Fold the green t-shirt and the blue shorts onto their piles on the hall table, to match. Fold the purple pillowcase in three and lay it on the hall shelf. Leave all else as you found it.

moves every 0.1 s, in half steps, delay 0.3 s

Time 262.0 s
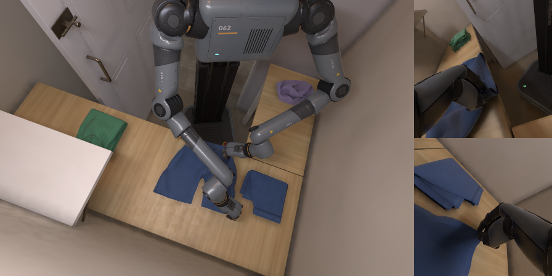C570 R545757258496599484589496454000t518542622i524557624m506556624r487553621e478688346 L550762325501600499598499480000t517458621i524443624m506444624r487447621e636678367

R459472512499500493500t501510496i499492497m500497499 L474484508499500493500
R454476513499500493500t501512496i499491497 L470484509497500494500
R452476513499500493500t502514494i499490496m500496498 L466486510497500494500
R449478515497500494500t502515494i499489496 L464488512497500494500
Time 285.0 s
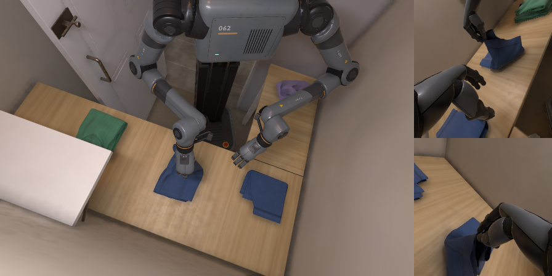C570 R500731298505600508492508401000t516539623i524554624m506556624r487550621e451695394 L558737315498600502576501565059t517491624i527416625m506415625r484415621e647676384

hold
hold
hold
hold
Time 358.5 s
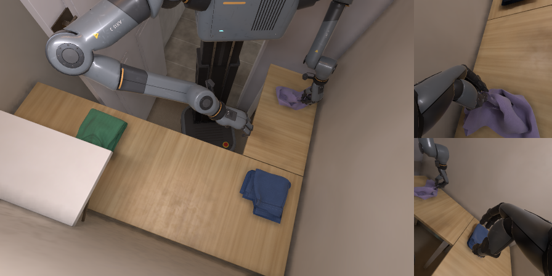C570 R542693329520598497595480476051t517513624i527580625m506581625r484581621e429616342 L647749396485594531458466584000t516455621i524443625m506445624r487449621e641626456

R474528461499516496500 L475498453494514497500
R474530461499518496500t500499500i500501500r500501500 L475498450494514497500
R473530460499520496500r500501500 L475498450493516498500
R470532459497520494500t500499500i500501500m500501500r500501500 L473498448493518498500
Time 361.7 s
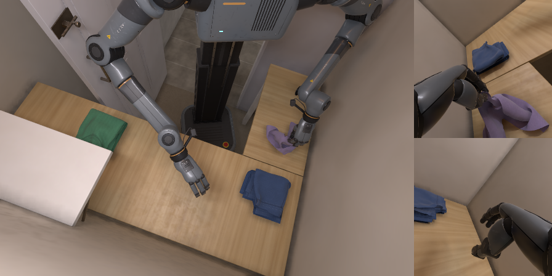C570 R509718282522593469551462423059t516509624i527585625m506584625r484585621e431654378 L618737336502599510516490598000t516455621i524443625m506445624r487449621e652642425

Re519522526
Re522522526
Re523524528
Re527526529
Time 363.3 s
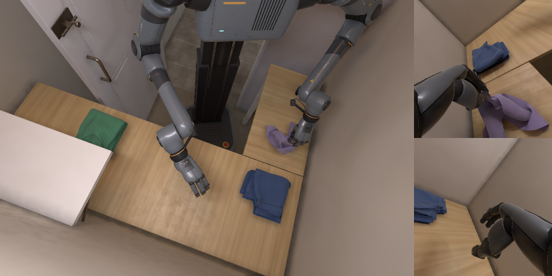C570 R509718282522593469551462423059t516509624i527585625m506584625r484585621e457672398 L618737336502599510516490598000t516455621i524443625m506445624r487449621e652641425

L500508500 B499500497
B494500486
B487500469
R496506504 L497506503 B480501452
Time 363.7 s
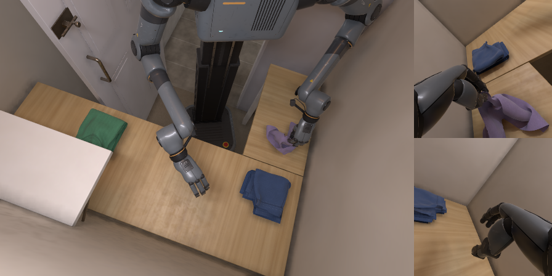C570 R509718282522593469551462423059t516509624i527585625m506584625r484585621e457672398 L618737336502599510516490598000t516455621i524443625m506445624r487449621e652641425

L496504504499502499500 B475501440
R494504508 L496504504 B472502435
B473502436
B476502443
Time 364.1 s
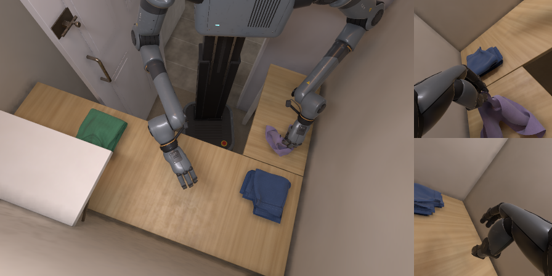C570 R491718294518593467541462417059t516509624i527585625m506584625r484585621e455672416 L607737334503599509529490595000t516455621i524443625m506445624r487449621e652642418

B481501457
R503510494 B487501473
R503510494
R503510494 L501510499
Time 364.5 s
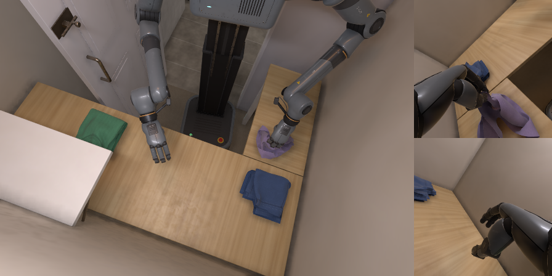C570 R472718314512592464527462412059t516509624i527585625m506584625r484585621e456672437 L592737334505600508545490589000t516455621i524443625m506445624r487449621e651642410

hold
hold
hold
hold
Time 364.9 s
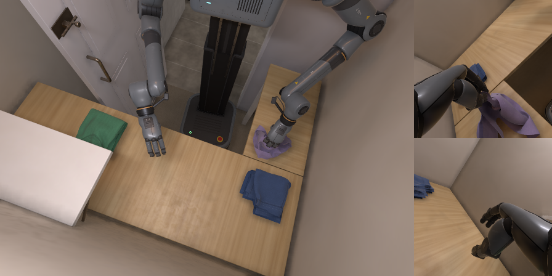C570 R469718317511593464524462411059t516509624i527585625m506584625r484585621e457672444 L590737335505600508547490588000t516455621i524443625m506445624r487449621e651642408

hold
hold
hold
R500502500 L500502500
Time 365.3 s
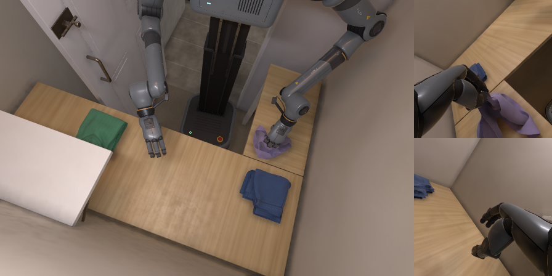C570 R470718317511593464524462411059t516509624i527585625m506584625r484585621e457672444 L590737335505600508547490588000t516455621i524443625m506445624r487449621e651642408

R500502500 L500502500
hold
hold
hold
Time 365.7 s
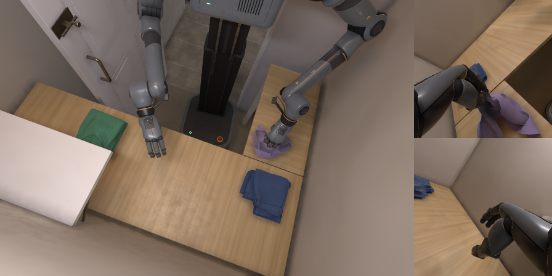C570 R470717317511593464524462411059t516509624i527585625m506584625r484585621e457672444 L590737335505600508547490588000t516455621i524443625m506445624r487449621e651641408

L493504498
L485500495500502500500
L475492491500504500500
L466484485499506501500
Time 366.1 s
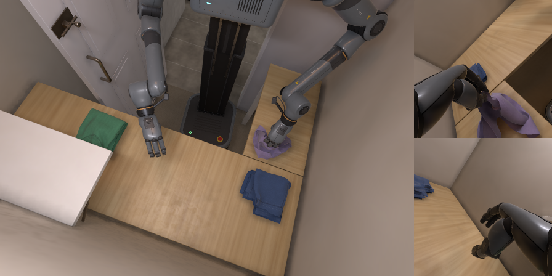C570 R469717317511593464524462411059t516509624i527585625m506584625r484585621e457672444 L590737335505600508547490588000t516455621i524443625m506445624r487449621e651641408

L454480480499506501500
L443476474499508501500
L436470473499508501500
L429464471499510501500
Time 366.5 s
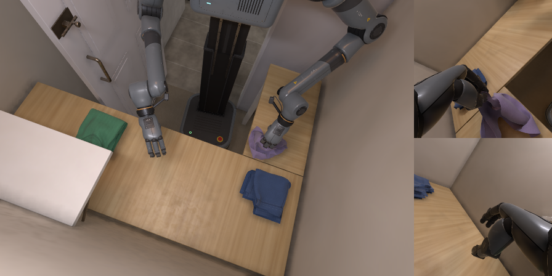C570 R469717317511593464524462411059t516509624i527585625m506584625r484585621e457672444 L584733332505600507550491586000t516455621i524443625m506445624r487449621e651642405

L426460471499512501500
L423458471499512501500
L425456469497512503500
L429456465496512501500
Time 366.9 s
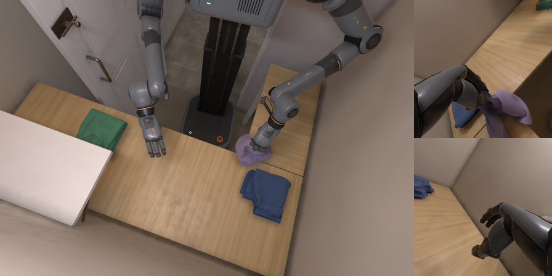C570 R469717317511593464524462411059t516509624i527585625m506584625r484585621e457672444 L567722325505600506557493582000t516455621i524443625m506445624r487449621e647646394

L433456467499512501500r500501500
L437452468497512503500
L444452473497514503500
L453456476498514504500
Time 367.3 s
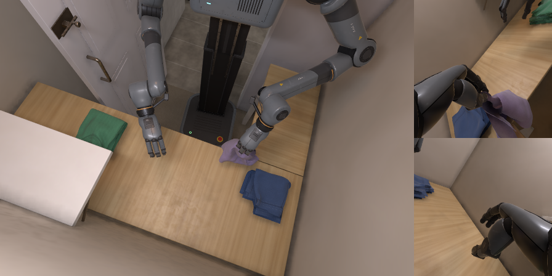C570 R469717317511593464524462411059t516509624i527585625m506584625r484585621e457672444 L551711318504600503564495576000t516455621i524443625m506445624r487449621e640650382

L461456476498512504500
L467454476497512503500
L467450474499514501500
L466446469498516504500
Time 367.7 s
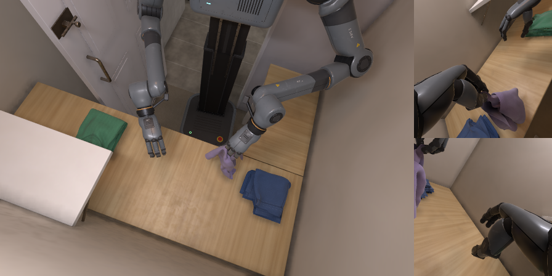C570 R469717317511593464524462411059t516509624i527585625m506584625r484585621e457672444 L541701313502600501571497570000t516455621i524443625m506445624r487450621e636649374

L467442468500518506500
L470440471500518506500
L471438472500518506500
L474440472500518506500
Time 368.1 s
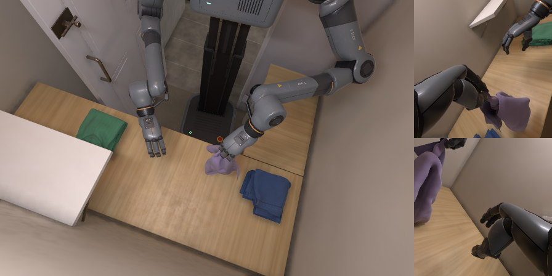C570 R469717317511593464524462411059t516509624i527585625m506584625r484585621e457672444 L532686305499600500580500560000t516455621i524443625m506445624r487450621e632644362

L478438474501518507500
L482438478503518506500
L485440481501518504500
L486442483500518506500
